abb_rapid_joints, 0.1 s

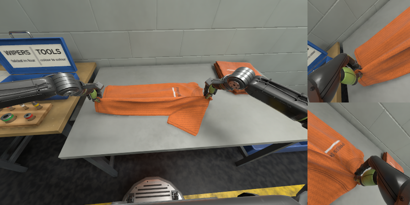R joints 67 66 -67 106 57 -63 42, 531 -324 886, 2 1 -100, 100 1 2, 0, tips 16 38 126, 20 53 126, 9 52 127, -13 47 121, -28 49 109. L joints 108 59 -119 110 58 -53 66, 526 270 887, 2 0 -100, -100 -2 -2, 0, tips 15 -43 122, 22 -55 126, 4 -54 125, -12 -47 122, -28 -49 109. Torso joints 356. Base. Head -3 48. Camera 101 -4 1323, 67 -4 -74, -5 -100 0
T_ROB_R: MoveAbsJ [66.6,66.3,-67.3,105.5,57.2,-63.1,41.7], vmax, fine, tool0;
T_ROB_R: g_MoveTo 0.0;
T_ROB_R: Set_thumb [15.9,38.4,125.6];
T_ROB_R: Set_index [20.2,52.6,126.2];
T_ROB_R: Set_middle [8.8,52.2,127.0];
T_ROB_R: Set_ring [-12.7,47.0,121.4];
T_ROB_R: Set_little [-27.6,49.0,109.5];
T_ROB_L: MoveAbsJ [107.9,58.7,-119.2,110.2,57.9,-53.0,66.2], vmax, fine, tool0;
T_ROB_L: g_MoveTo 0.0;
T_ROB_L: Set_thumb [14.8,-43.0,122.5];
T_ROB_L: Set_index [21.7,-54.9,125.9];
T_ROB_L: Set_middle [4.3,-53.5,125.4];
T_ROB_L: Set_ring [-12.4,-47.3,121.8];
T_ROB_L: Set_little [-27.9,-49.1,109.2];
Set_torso [356.3];
Set_base [0.0,0.0,0.0];
Set_head [-3.0,48.0];

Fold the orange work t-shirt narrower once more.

T_ROB_R: MoveAbsJ [68.3,64.3,-66.5,102.8,58.0,-64.0,39.9], vmax, fine, tool0;
T_ROB_R: Set_thumb [20.9,81.3,101.7];
T_ROB_R: Set_index [19.3,29.5,115.0];
T_ROB_R: Set_middle [4.7,37.5,119.2];
T_ROB_R: Set_ring [-12.6,47.3,121.1];
T_ROB_R: Set_little [-28.0,49.6,109.4];
T_ROB_L: MoveAbsJ [108.6,57.6,-118.2,107.9,59.9,-53.0,64.4], vmax, fine, tool0;
T_ROB_L: Set_thumb [19.8,-74.9,104.4];
T_ROB_L: Set_index [19.2,-31.9,114.9];
T_ROB_L: Set_middle [4.4,-43.0,119.7];
T_ROB_L: Set_ring [-12.3,-47.7,121.7];
T_ROB_L: Set_little [-27.8,-49.5,109.2];
